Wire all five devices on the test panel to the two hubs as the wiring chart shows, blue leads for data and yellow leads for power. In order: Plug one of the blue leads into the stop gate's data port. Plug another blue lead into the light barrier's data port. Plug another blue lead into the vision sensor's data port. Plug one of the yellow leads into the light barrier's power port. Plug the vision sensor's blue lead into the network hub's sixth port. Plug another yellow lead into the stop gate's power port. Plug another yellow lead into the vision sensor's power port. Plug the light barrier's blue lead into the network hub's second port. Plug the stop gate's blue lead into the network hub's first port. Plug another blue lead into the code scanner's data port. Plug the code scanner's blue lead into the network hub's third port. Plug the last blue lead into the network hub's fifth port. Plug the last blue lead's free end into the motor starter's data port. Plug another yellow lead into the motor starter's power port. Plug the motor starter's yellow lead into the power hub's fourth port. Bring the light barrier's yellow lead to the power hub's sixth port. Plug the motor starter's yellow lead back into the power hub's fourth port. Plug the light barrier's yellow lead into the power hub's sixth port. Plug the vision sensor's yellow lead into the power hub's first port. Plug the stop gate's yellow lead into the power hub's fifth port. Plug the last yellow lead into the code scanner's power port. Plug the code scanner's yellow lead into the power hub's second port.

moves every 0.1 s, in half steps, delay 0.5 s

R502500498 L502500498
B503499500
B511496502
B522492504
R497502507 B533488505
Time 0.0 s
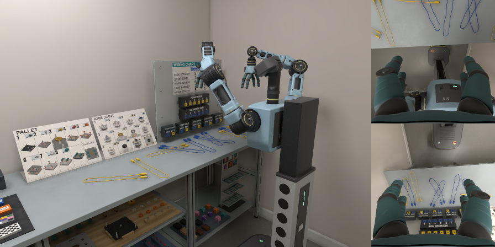C515 R608540665500600501422500438112t519434631i519566631m481566631r481434631e675515644 L531536628499600501578500563112t519566631i519434631m481434631r481566631e531517562

B541485506
L497502509 B548483507
B552481508
B554480508
B553481508
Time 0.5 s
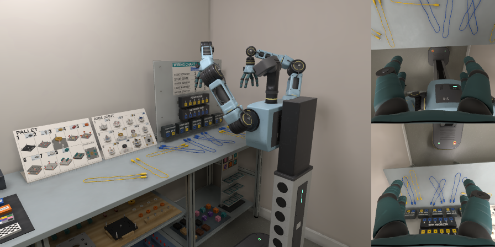C515 R606540669500600501422501437112t519434631i519566631m481566631r481434631e673515649 L529535633499600502577500564112t519566631i519434631m481434631r481566631e530517566

B549482507
B543484506
B536487505
B527491504
B515495503
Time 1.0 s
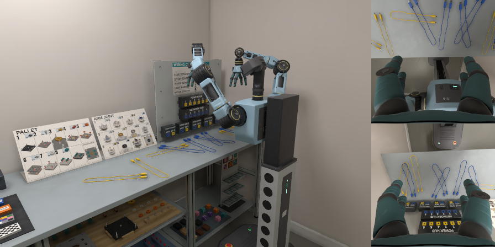C515 R593541697500600501424500435112t519434631i519566631m481566631r481434631e662515675 L517536659499600501575500566112t519566631i519434631m481434631r481566631e521517589

hold
hold
R503496491
hold
hold
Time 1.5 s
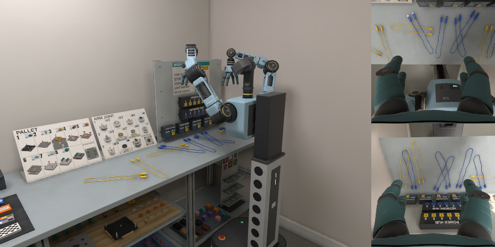C515 R584541717500600500425500433112t519434631i519566631m481566631r481434631e653515698 L508536677499600501574500567112t519566631i519434631m481434631r481566631e512517608

hold
hold
hold
L503498493
L502502500502500498500
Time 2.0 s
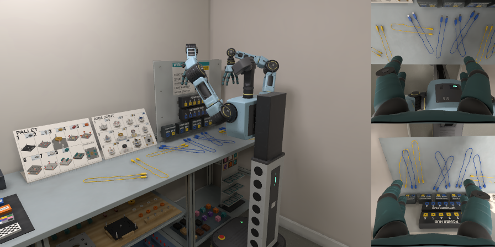C515 R584540716500600501425500433112t519434631i519566631m481566631r481434631e652515699 L508535675499600501574500567112t519566631i519434631m481434631r481566631e512517609

L507508509505504493500
L517516520510508484500e490506500
L533526529516512473500e485508494
L549532539522514460500e476512492
L566534548530514445500e468518487
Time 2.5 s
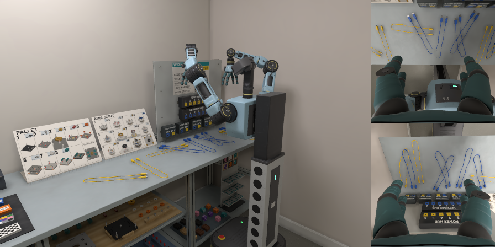C515 R584540716500600501425500433112t519434631i519566631m481566631r481434631e652515699 L508535676499600501574500567112t519566631i519434631m481434631r481566631e512517609

L582528558537512429500e461522482
R500500498 L595514562541506416500e454528479
L597494566543494402500e449532474
L588470569543480390500e444538468
L564450573539462378500e444544464
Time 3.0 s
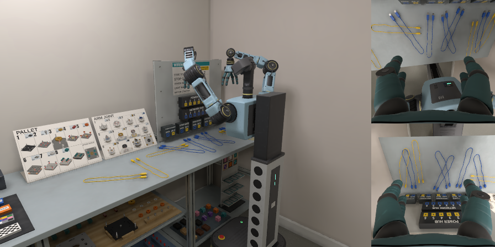C515 R583540716500600501425500433112t519434631i519566631m481566631r481434631e651515699 L514540682516598510577482561112t519566631i519434631m481434631r481566631e510518609

L522440577528444370500e441552459
L468448582513424364500e442556456
L412482583490408362500e444560452
L364540576464394364500e447564448
L339616558437390370500e451568445
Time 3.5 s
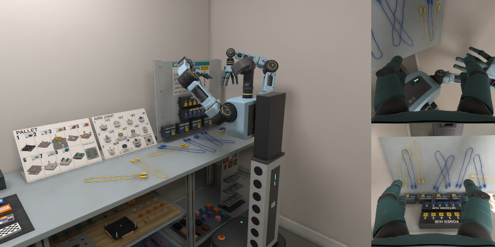C515 R583541716500600501425500433112t519434631i519566631m481566631r481434631e652514699 L535540697569563535545424548112t519566631i519434631m481434631r481566631e501524605

L344686523412392382500e459566444
L370726482394402395500e467558444
L405726440389414412500e479544447
L437700407391424426500e488530451
L463672380395432440500e495520456
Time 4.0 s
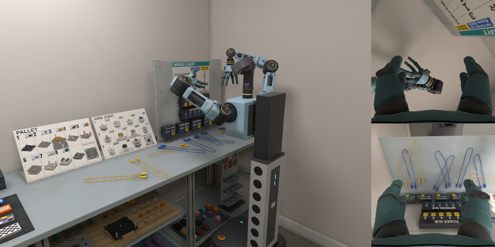C515 R583540716500600501425500433112t519434631i519566631m481566631r481434631e652515699 L523533715560496580439433542112t519566631i519434631m481434631r481566631e490534596

L484646361399438449500e498516460
L500626344400446457500e500514464
L512604334405452464500e501516467
L522584331410458472500e502514471
L528564334415464477500e500514476
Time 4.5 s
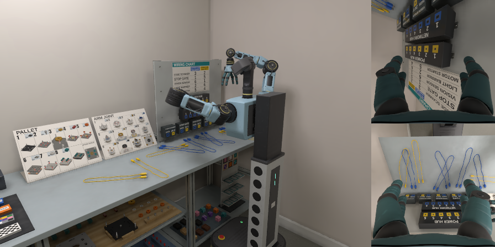C515 R583540716500600501425500433112t519434631i519566631m481566631r481434631e652515699 L497576710507540592401512502112t519566631i519434631m481434631r481566631e483546584

L530544343425470484500e501512482
L528530360431476489500
L525516379442482491500
L521508400450486494500
L514502423463490496500
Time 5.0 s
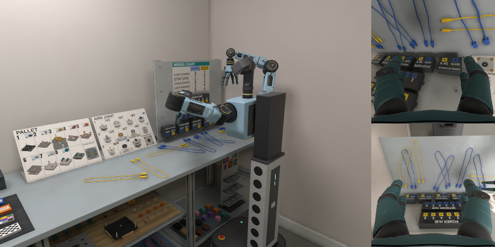C515 R583540716500600501425500433112t519434631i519566631m481566631r481434631e651515699 L497601677498588548415524453112t519566631i519434631m481434631r481566631e483550575

L510500448473494498500
L505500471
hold
hold
hold
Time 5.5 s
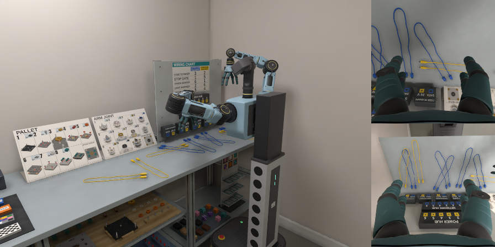C515 R583540716500600501425500433112t519434631i519566631m481566631r481434631e651514699 L502607649501600508425506434112t519566631i519434631m481434631r481566631e484553570

hold
hold
L504498497
hold
hold
hold
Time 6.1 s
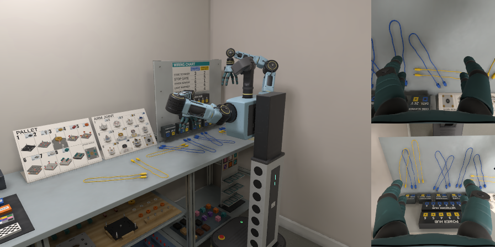C515 R583540716500600501425500433112t519434631i519566631m481566631r481434631e651514699 L502607644501600499426500433112t519566631i519434631m481434631r481566631e484553569

L505502519t500498500i500502500m500502500r500498500
L507508541500502500500t500488500i500512500m500512500r500488500
L509518569498504500500t500488500i500512500m500512500
L510530591498506498500t500489500i500511500m500511500r500489500
L510542616500506498500t500489500i500511500m500511500r500489500
L511552632500506498500t500489500i500511500m500511500r500489500
L511556646502508500500t500489500i500511500m500511500r500489500
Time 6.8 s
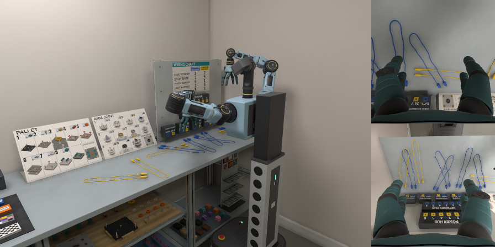C515 R583540716500600501425501433112t519434631i519566631m481566631r481434631e651514699 L503607645501600499426500433112t519564631i519435631m481435631r481565631e484552570

L512558652502508500500t500489500i500511500m500511500r500489500
L514558654502508500500t500489500i500511500m500511500r500489500e537526654
L518556651502508500500t500489500i500511500m500511500r500489500
L518554641502508500500t500488500i500511500m500511500r500489500
L516552627t500488500i500512500m500512500r500488500
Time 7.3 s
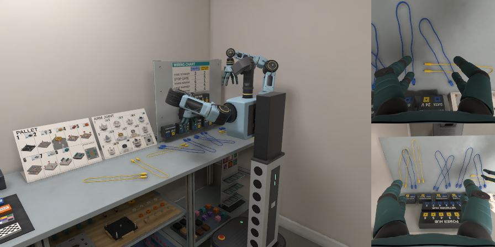C515 R583540716500600501425501433112t519434631i519566631m481566631r481434631e651514699 L504615667502600496424499435075t519545631i519454632m481454632r481547632e482547592

L512554601504506501500t500494499i500512499m500512499r500488499
L508556576504504501500t500495499i500506499m500506499r500494499
L504556548t500498499i500502499m500502499r500498499
L502550528t500494499i500508498m500508498r500492498
L500534512t500499500i500503500m500503500r500497500
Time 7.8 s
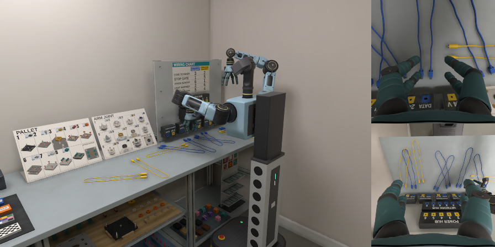C515 R583541716500600501425501433112t519434631i519566631m481566631r481434631e652514699 L507627698503600494420499440042t519527632i519469632m481469632r481531632e490553624

Lt500495499i500510498m500510498r500490498e507504507
Lt500502501i500499501m500499501r500501501
L500500498
hold
hold
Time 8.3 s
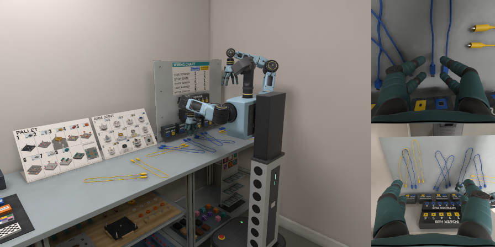C515 R583541716500600501425500433112t519434631i519566631m481566631r481434631e652514699 L509639712503600495419500442021t519518630i519481630m481481630r481519630e499565639

hold
hold
L499498496
hold
hold
hold
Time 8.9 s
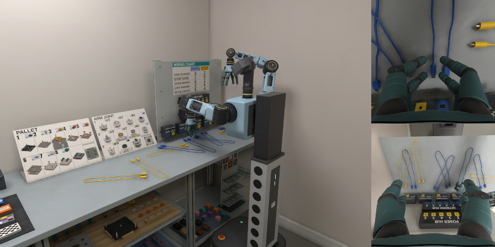C515 R583541716500600501425500433112t519434631i519566631m481566631r481434631e652515699 L508640712503600496419500442024t519520631i519480631m481480631r481520631e500564639

L496516503
L493530505500498498500
L493538505
L496532503
L498520500
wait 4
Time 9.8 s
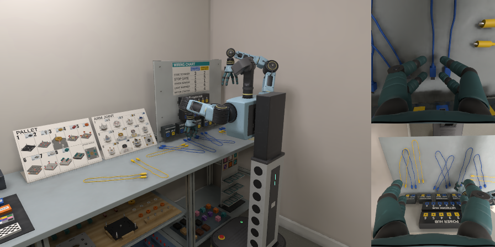C515 R583541716500600501425500433112t519434631i519566631m481566631r481434631e652515699 L507644713504600495419500441024t519520631i519480631m481480631r481520631e500567641

hold
L501502496
L501506496
L501510496
L501510496
L499510496
L500510498
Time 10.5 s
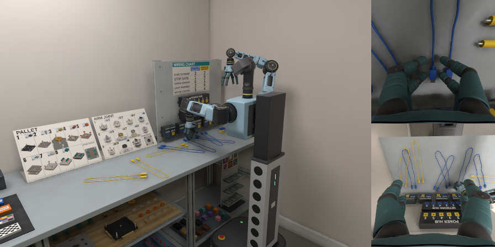C515 R583541716500600501425500433112t519434631i519566631m481566631r481434631e652515699 L507646714504600496419500441024t519520631i519480631m481480631r481520631e501569641

L500508498
L502508498
L501508496
L501508496
L500498498
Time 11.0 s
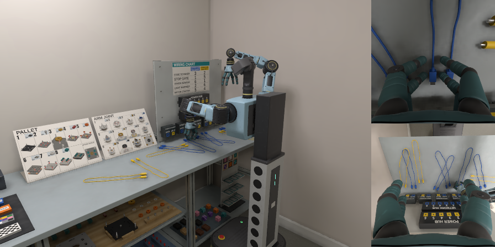C515 R583541716500600501425500433112t519434631i519566631m481566631r481434631e652515699 L507648713504600496419500441024t519520631i519480631m481480631r481520631e501570641

hold
L500498498
hold
hold
Lr500501500
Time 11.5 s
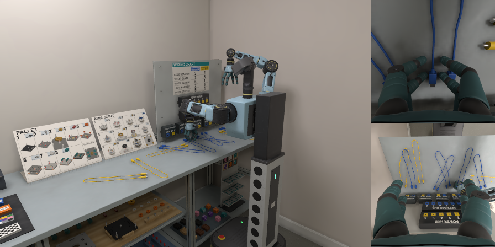C515 R583540716500600501425500433112t519434631i519566631m481566631r481434631e652515699 L507650713503600496419500441024t519520631i519480631m481480631r481520631e501571641

Lt500496500i500503500m500503500r500497500
Lt500495500i500505500m500505500r500495500
Lt500495500
Lt500495500i500505500m500505500r500495500
Lt500495500i500505500m500505500r500495500
Lt500495500i500505500m500502500r500498500
Lt500495500i500505500m500499500r500501500
